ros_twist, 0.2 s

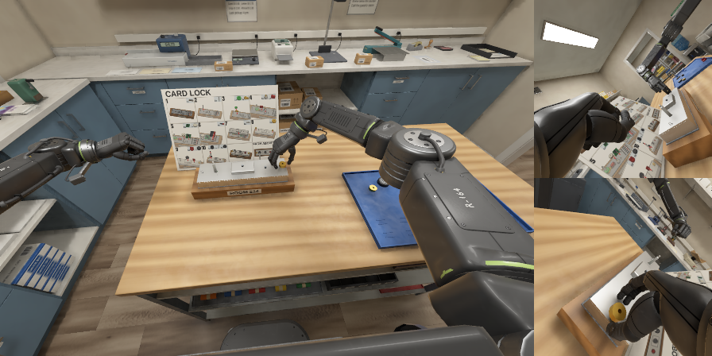R 604 -101 93, 0 0 -100, -21 98 0, 37, tips 13 15 105, 20 64 106, 5 64 105, -8 34 56, -18 33 50. L 598 321 170, 29 -62 -73, -24 69 -68, 0, tips 29 -54 85, 17 -35 54, 4 -34 54, -8 -32 49, -19 -32 46. Base. Head -5 48. Camera 134 -5 549, 66 -6 -75, -9 -100 0

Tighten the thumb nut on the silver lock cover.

right_twist: {linear: {x: -0.001, y: -0.002, z: 0.001}, angular: {x: 0.00, y: 0.00, z: 0.00}}
right_gripper: {position: 0.036}
right_thumb: {thumb_x: 0.000, thumb_y: 0.000, thumb_z: 0.000}
right_index: {index_x: 0.000, index_y: 0.000, index_z: 0.000}
right_middle: {middle_x: 0.000, middle_y: 0.000, middle_z: 0.000}
right_ring: {ring_x: 0.000, ring_y: 0.000, ring_z: 0.000}
right_little: {little_x: 0.000, little_y: 0.000, little_z: 0.000}
left_twist: {linear: {x: 0.000, y: 0.000, z: 0.000}, angular: {x: 0.00, y: 0.00, z: 0.00}}
left_gripper: {position: 0.000}
left_thumb: {thumb_x: 0.000, thumb_y: 0.000, thumb_z: 0.000}
left_index: {index_x: 0.000, index_y: 0.000, index_z: 0.000}
left_middle: {middle_x: 0.000, middle_y: 0.000, middle_z: 0.000}
left_ring: {ring_x: 0.000, ring_y: 0.000, ring_z: 0.000}
left_little: {little_x: 0.000, little_y: 0.000, little_z: 0.000}
cmd_vel: {linear: {x: 0.000, y: 0.000}, angular: {z: 0.00}}
head: {pan: 0.00, tilt: 0.00}
